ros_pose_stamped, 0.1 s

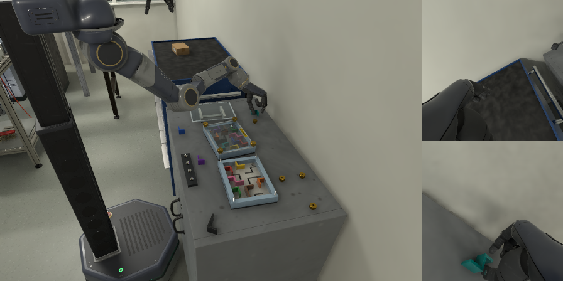R 671 -134 25, 0 -28 -96, 91 -41 12, 11, tips 15 28 125, 15 65 125, 6 43 74, -10 40 66, -21 39 60. L 398 312 383, 0 0 -100, -100 0 0, 96, tips 15 12 123, 21 -106 124, 4 -106 125, -13 -107 122, -28 -104 102. Base. Camera 17 -979 643, 36 72 -60, 90 -44 0
right_pose: {position: {x: 0.6707, y: -0.1344, z: 0.0253}, orientation: {x: 0.835, y: 0.532, z: -0.075, w: 0.118}}
right_gripper: {position: 0.0112}
right_thumb: {thumb_x: 0.0146, thumb_y: 0.0279, thumb_z: 0.1246}
right_index: {index_x: 0.0150, index_y: 0.0648, index_z: 0.1251}
right_middle: {middle_x: 0.0064, middle_y: 0.0435, middle_z: 0.0740}
right_ring: {ring_x: -0.0098, ring_y: 0.0403, ring_z: 0.0659}
right_little: {little_x: -0.0212, little_y: 0.0388, little_z: 0.0597}
left_pose: {position: {x: 0.3982, y: 0.3115, z: 0.3826}, orientation: {x: 0.707, y: -0.707, z: -0.001, w: 0.001}}
left_gripper: {position: 0.0960}
left_thumb: {thumb_x: 0.0150, thumb_y: 0.0120, thumb_z: 0.1231}
left_index: {index_x: 0.0211, index_y: -0.1057, index_z: 0.1242}
left_middle: {middle_x: 0.0040, middle_y: -0.1062, middle_z: 0.1253}
left_ring: {ring_x: -0.0125, ring_y: -0.1069, ring_z: 0.1215}
left_little: {little_x: -0.0282, little_y: -0.1044, little_z: 0.1022}
base: {forward: 0.0000, left: 0.0000, turn_left: 0.000}

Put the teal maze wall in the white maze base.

right_pose: {position: {x: 0.6707, y: -0.1344, z: 0.0256}, orientation: {x: 0.835, y: 0.532, z: -0.075, w: 0.118}}
right_gripper: {position: 0.0035}
right_thumb: {thumb_x: 0.0146, thumb_y: 0.0339, thumb_z: 0.1246}
right_index: {index_x: 0.0150, index_y: 0.0608, index_z: 0.1261}
right_middle: {middle_x: 0.0063, middle_y: 0.0433, middle_z: 0.0739}
right_little: {little_x: -0.0207, little_y: 0.0388, little_z: 0.0591}
left_pose: {position: {x: 0.3982, y: 0.3116, z: 0.3826}, orientation: {x: 0.707, y: -0.707, z: -0.001, w: 0.000}}
base: {forward: -0.0002, left: 0.0001, turn_left: 0.000}
